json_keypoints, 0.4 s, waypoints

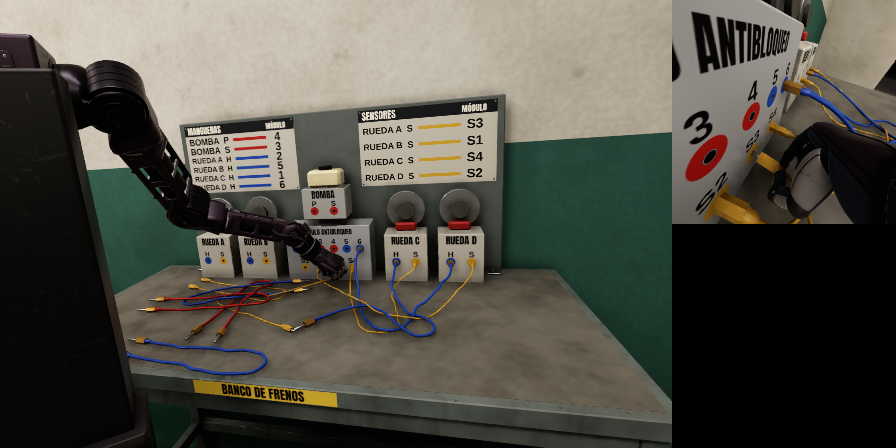R 263 -629 25, 37 -23 -90, -64 -77 -7, 1, tips 16 27 90, 16 43 91, 5 37 53, -8 35 47, -18 35 43. Base. Camera -688 -199 423, 88 -41 -22, -44 -90 -7
{"arm": {"points": [217.9, -601.0, 132.3, 269.4, -621.1, 25.2, 256.1, -637.1, 23.9], "thumb": [15.6, 26.9, 90.1], "index": [16.4, 43.4, 91.4], "middle": [5.5, 37.3, 53.1], "ring": [-8.2, 35.4, 46.9], "little": [-18.2, 35.1, 42.5]}, "base": [0.0, 0.0, 0.000]}

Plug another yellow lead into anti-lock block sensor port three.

{"arm": {"points": [219.8, -603.5, 131.7, 271.0, -623.9, 24.7, 258.2, -639.2, 23.3], "thumb": [15.5, 31.9, 88.1], "index": [16.1, 39.4, 89.4], "middle": [5.5, 38.3, 52.0], "ring": [-9.2, 36.4, 46.9], "little": [-17.9, 35.1, 42.5]}, "base": [0.1, 0.1, 0.000]}
